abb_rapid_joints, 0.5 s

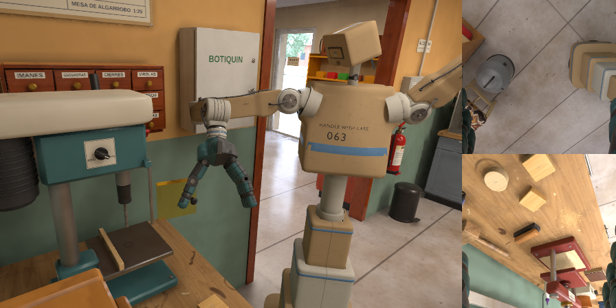R joints 10 80 113 78 -73 -80, 517 -442 357, 49 12 -86, -28 96 -2, 156, tips 0 -96 181, 43 93 184, 14 93 184, -14 93 184, -43 93 184. L joints -21 146 44 -32 109 -121, 377 613 715, 0 0 -100, 0 -100 0, 156, tips 0 97 180, 43 -93 183, 14 -93 183, -14 -93 183, -43 -93 183. Torso joints 694. Camera 1266 -316 755, -94 -11 -32, -13 99 4
T_ROB_R: MoveAbsJ [9.7,79.6,113.3,77.5,-72.6,-79.7], vmax, fine, tool0;
T_ROB_R: g_MoveTo 156.4;
T_ROB_R: Set_thumb [0.0,-96.0,180.6];
T_ROB_R: Set_index [42.7,93.0,183.6];
T_ROB_R: Set_middle [14.2,93.0,183.6];
T_ROB_R: Set_ring [-14.2,93.0,183.6];
T_ROB_R: Set_little [-42.7,93.0,183.6];
T_ROB_L: MoveAbsJ [-21.0,146.4,43.7,-32.3,109.5,-120.8], vmax, fine, tool0;
T_ROB_L: g_MoveTo 156.4;
T_ROB_L: Set_thumb [0.0,96.6,180.2];
T_ROB_L: Set_index [42.7,-93.4,183.4];
T_ROB_L: Set_middle [14.2,-93.4,183.4];
T_ROB_L: Set_ring [-14.2,-93.4,183.4];
T_ROB_L: Set_little [-42.7,-93.4,183.4];
Set_torso [694.3];

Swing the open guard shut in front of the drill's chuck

T_ROB_R: MoveAbsJ [7.7,84.1,114.6,78.3,-71.5,-83.0], vmax, fine, tool0;
T_ROB_R: Set_thumb [0.0,-95.8,180.6];
T_ROB_R: Set_index [42.7,92.8,183.7];
T_ROB_R: Set_middle [14.2,92.8,183.7];
T_ROB_R: Set_ring [-14.2,92.8,183.7];
T_ROB_R: Set_little [-42.7,92.8,183.7];
T_ROB_L: MoveAbsJ [-20.5,146.2,44.0,-32.7,109.6,-120.8], vmax, fine, tool0;
